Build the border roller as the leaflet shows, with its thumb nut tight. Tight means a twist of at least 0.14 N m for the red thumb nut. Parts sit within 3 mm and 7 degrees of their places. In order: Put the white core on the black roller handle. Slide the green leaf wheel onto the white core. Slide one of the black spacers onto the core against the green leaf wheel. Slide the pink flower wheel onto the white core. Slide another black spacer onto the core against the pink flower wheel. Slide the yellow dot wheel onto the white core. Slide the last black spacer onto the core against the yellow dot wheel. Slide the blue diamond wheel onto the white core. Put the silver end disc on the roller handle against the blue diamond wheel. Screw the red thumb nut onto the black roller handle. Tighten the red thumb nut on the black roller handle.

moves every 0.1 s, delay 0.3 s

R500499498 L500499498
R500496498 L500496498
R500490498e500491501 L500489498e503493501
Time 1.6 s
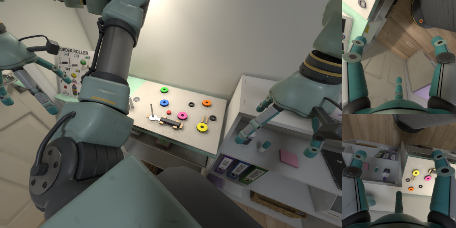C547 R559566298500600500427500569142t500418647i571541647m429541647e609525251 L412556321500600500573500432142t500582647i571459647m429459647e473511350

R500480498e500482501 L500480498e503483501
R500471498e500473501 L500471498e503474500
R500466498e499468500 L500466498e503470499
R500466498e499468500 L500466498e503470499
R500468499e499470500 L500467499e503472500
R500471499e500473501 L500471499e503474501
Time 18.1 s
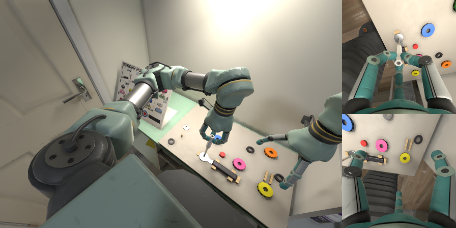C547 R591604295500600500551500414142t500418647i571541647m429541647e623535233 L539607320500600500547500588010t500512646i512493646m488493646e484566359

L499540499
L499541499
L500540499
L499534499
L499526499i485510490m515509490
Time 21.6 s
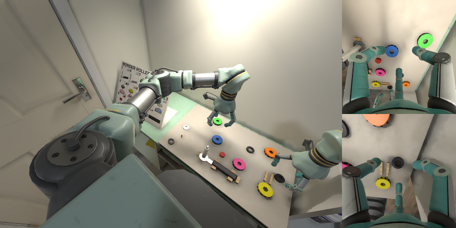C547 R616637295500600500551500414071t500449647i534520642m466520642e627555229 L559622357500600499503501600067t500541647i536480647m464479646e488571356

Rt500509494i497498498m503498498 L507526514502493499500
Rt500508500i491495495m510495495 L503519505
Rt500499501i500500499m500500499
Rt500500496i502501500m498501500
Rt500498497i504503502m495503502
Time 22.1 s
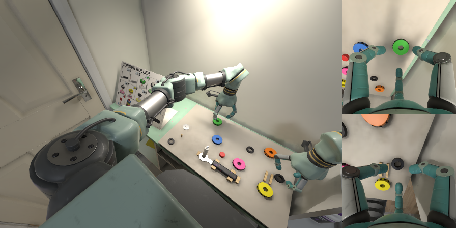C547 R615638295500600500551500414046t500468636i527515633m473515633e627556229 L568632374500600500480500598067t500542647i536479647m464479647e501574351

L499499499500500500500
Rt500500499
R499499499i501500500
hold
hold
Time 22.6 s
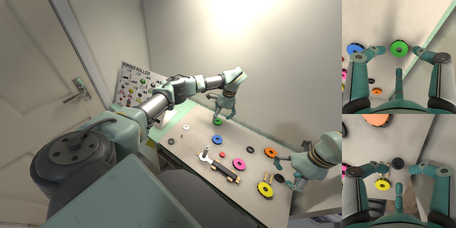C547 R616638295500600500551500414047t500468633i527516633m473516633e627556229 L568635374500600500480500598067t500542647i536479647m464479647e501575351

hold
R498499500
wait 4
R499505500 L499508499
R498513501 L499517499
R498519502 L499524499
R498522503 L499525499
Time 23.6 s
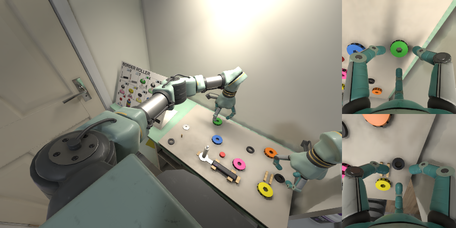C547 R615638295500600500551500414047t500469633i527516633m473516633e627556229 L568634375500600500480500598067t500542647i536479647m464479647e501575350

R499521502 L498521499
R499519501 L498516499
R498515500
R499511499
R499506499 L499500499
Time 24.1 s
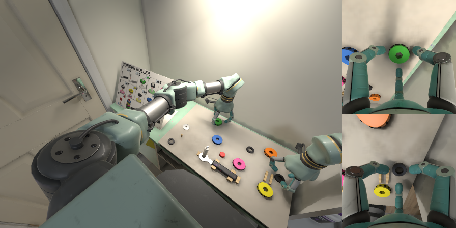C547 R615646296500600500551500414047t500469633i527516633m473516633e626562231 L568644375500600500480500598067t500542647i536479647m464479647e502580348

hold
R499500499
hold
hold
Rt500504500i496498500m504497500 Lt500495500i496502500m504502500
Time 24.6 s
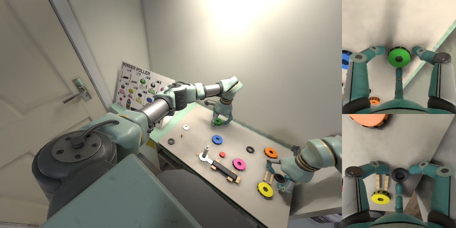C547 R615650296500600500551500414047t500469633i527516632m472516632e625564232 L568646375500600500480500598067t500542647i536479647m464479647e502581348

hold
Ri496498500m504498500 Lt500495500i496502500m504502500
Rt500506500i496498500m504498500 L499498499t500495500i496502500m504502500
Ri496498500m504498500 Lt500495500i496502500m504502500
Ri496498500m504498500 Lt500495500i496502500m504502500
Rt500498500i500500501m500500501 Lt500495500i496502500m504503500
Rt500500499i497498499m503498499 Lt500495500i496503500m504503500
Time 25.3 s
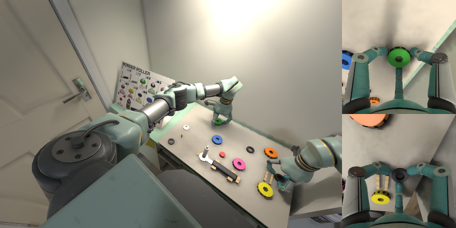C547 R615650296500600500551500414037t500474632i523513632m477513632e625564232 L568646375500600500480500598057t500536647i532482647m468482647e502581348

Rt500502498i495497497m505497497 Lt500498499i497502499m503502499
Rt500504498i493496496m507496496 Lt500495498i493504497m507504497
Lt500492497i489506496m511506496
Lt500491497i489506496m511506496
hold
hold
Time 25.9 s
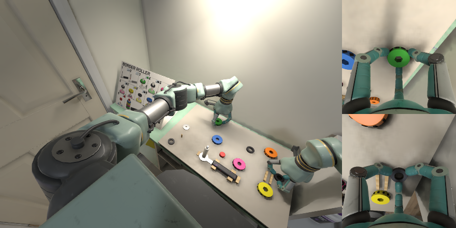C547 R615650296500600500551500414032t500476632i521511632m479511632e625564232 L568646375500600500480500598048t500531646i528484646m472484646e502581348

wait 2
L496483493500499500500t500488496i485509494m515509494
L492467486500498500500i484509494
L485454475500497500500t500487496m516509494
L478451464500495500500
L473453455500495500500
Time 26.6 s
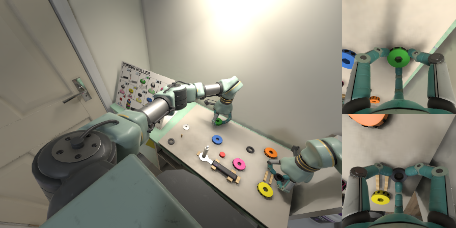C547 R615650296500600500551500414031t500476632i521511631m479511632e625564231 L568642373500600500479500598046t500530646i528484646m473484646e500579350

L471456449500494500500
L470460446499494501500
L469461445499494501500
L469463444499494501500e483482508
L468464442499494501500
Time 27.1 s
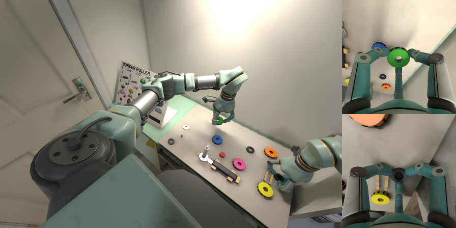C547 R615650296500600500551500414031t500476632i521511631m479511632e625564231 L559625359501600501473499596046t500530646i528484646m473484646e490574355

L468466441499494501500
L468469441499495501500
L471475445499495500500e501490501
L474483451499496500500i483509494m515510494e503492500
L481493464
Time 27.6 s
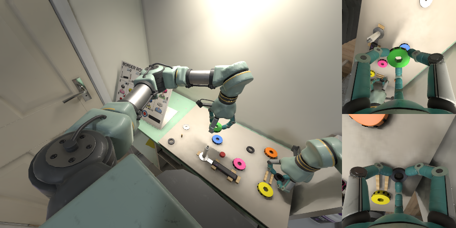C547 R615650296500600500551500414031t500476632i521511631m479511632e626564232 L546610334500600501465499593046t500530646i528484646m473484646e482567359

L487502477499498501500
L493508488
L497510495
L499507498
hold
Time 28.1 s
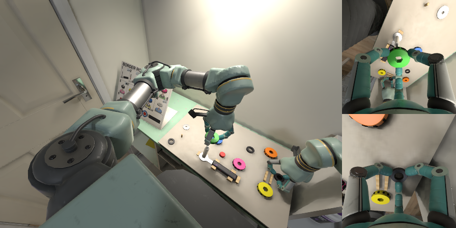C547 R615650296500600500551500414031t500476632i521511631m479511632e625564232 L539608321500600500461500592046t500530646i527484646m473484646e483566359

hold
hold
hold
L499511498500495500500
L498523498500489500500
L498533498500485500500
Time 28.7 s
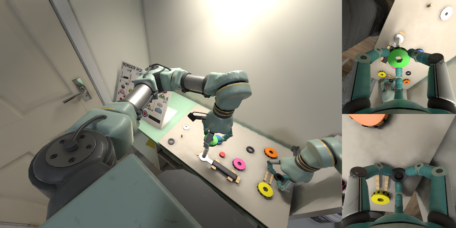C547 R615650296500600500551500414031t500476632i521511631m479511632e625564232 L539610320500600500460500592046t500530646i527484646m473484646e483568358

L498534498500484499500
L498528498500488499500e495518497
L498520498e495509499
L499513499
L499510500
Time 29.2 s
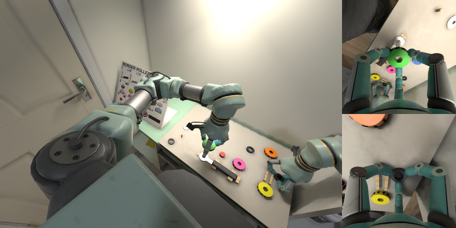C547 R615650296500600500551500414031t500476632i521511631m479511632e625564232 L538621320500600500445500584046t500530646i527484646m473484646e481576357

hold
hold
L499500499
hold
hold
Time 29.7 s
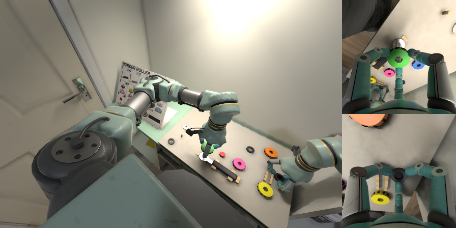C547 R615650296500600500551500414031t500476632i521511631m479511631e625564232 L538625320500600500443500582046t500530646i527484646m473484646e480578357

L499511499
L499522499
L499533499
L500536499
L500534499
Rt500504498i494498498m506498498 L500530499
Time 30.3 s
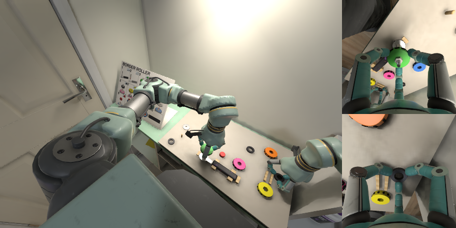C547 R615650296500600500551500414031t500476632i521511631m479511631e625564232 L538630320500600500444500583046t500530646i527484646m473484646e479580357

L500523499i483508494
L500516499
Le501502499
L499503499
hold
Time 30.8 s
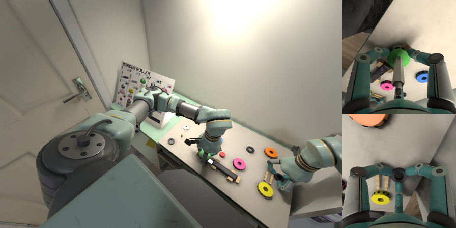C547 R615650296500600500551500414031t500476631i521512632m479512632e625564232 L538642320500600500444500583046t500530646i527484646m472484646e477588354

hold
hold
R499495499 L499499499t500491497i488506496m512507496
R498489500 L499496499500499500500t500497499i496502499m504503499
R491480502500501500500 L499481499500497500500t500501500i501500500m499500500
R481471505 L499463499500493500500t500502500i502499500m498499500
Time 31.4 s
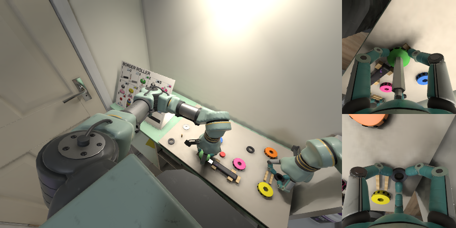C547 R615650296500600500551500414031t500476631i521512632m479512632e626564232 L539644320500600500443500583046t500530646i527484646m472484646e477588354

R465466510500502500500 L498446500500488500500t500503500i503498500m498498500
R452463514500502500500 L492441502500483500500t500504500i503498500m497498500
R443465516500503500500 L478446509500479500500t500509500i506496500m494496500
R438467517500504500500 L462457516500476500500
R436469518500504500500 L449470522500475501500i504498500
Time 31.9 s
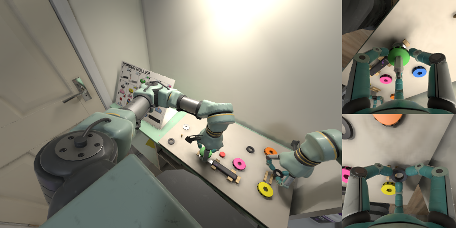C547 R608641299500600500550500413031t500477631i521512632m479512632e625559233 L538632320500600500436500577053t500533646i530482646m470482646e478583356

R435471519500503500500 L442480526500474501500t500502500
R434473518500503500500 L439487527500474501500
R434475518500504500500 L438492527500475500500
R434477518500504501500 L438495527500476500500
R434478518500504501500 L440496526500478500500
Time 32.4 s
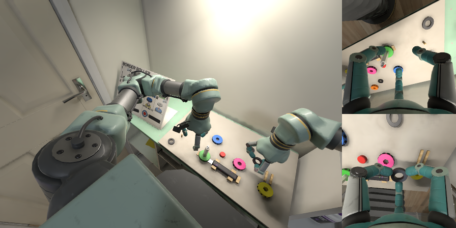C547 R581627307500600500545500411031t500477631i521512632m479512632e617551248 L519618329500600500413500549067t500542646i536479646m464479646e459574359

R433480519500503501500 L450497522500481501500
R433482518500503500500 L462498516500486501500
R438487517500503500500 L477499509
R446492514 L489499504
R461500510
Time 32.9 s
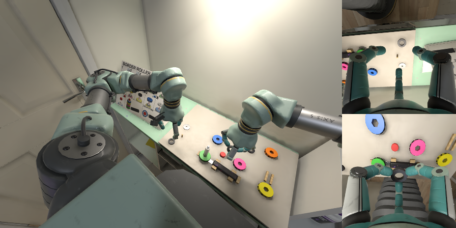C547 R555619315500600500541500409031t500477631i521512632m479512632e603547264 L498617339500600500402500521067t500542646i536479646m464479646e431570354

R476506505
R489510501
R496510499 L500498498501500500500
R499507499
hold
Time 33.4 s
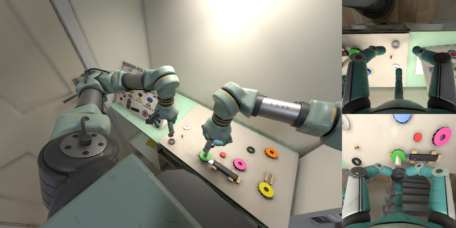C547 R540619319500600500539500408031t500477631i521512632m479512632e592548272 L495617340500600500402500518067t500542646i536479646m464479646e428570353

Rt500503499i494497496m507497496 L500499499
R500499498500501500500
hold
hold
hold
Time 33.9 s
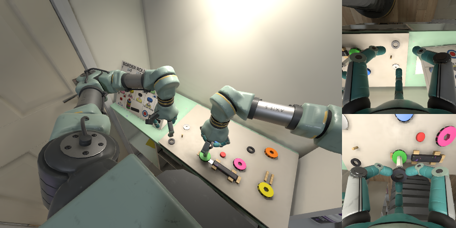C547 R539621319500600500539500408031t500476632i521512631m480512632e591550273 L495617340500600500402500518067t500542646i536479646m464479646e427570353

hold
hold
R501499498 L501498498
hold
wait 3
R501508499
